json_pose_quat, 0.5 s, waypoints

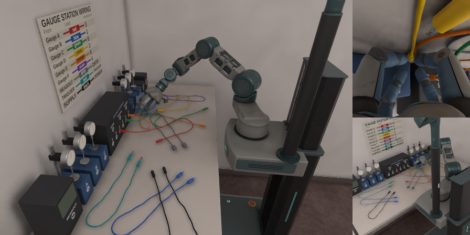R 638 -207 886, 60 46 -66, -6 84 54, 27, tips 0 -22 157, 20 0 156, 0 24 158, -24 0 158. Base. Camera 287 956 1566, 11 -85 -52, -99 -13 0
{"arm": {"position": [0.638, -0.207, 0.886], "rotation": [0.311, 0.061, 0.908, 0.275], "gripper": 0.027, "thumb": [0.000, -0.022, 0.157], "index": [0.020, 0.000, 0.156], "middle": [0.000, 0.024, 0.158], "ring": [-0.024, 0.000, 0.158]}, "base": [0.000, 0.000, 0.000]}

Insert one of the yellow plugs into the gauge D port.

{"arm": {"position": [0.639, -0.207, 0.881], "rotation": [0.309, 0.063, 0.909, 0.274], "gripper": 0.000, "thumb": [0.000, -0.004, 0.148], "index": [-0.005, 0.000, 0.142], "middle": [0.000, -0.005, 0.142], "ring": [0.005, 0.000, 0.142]}}
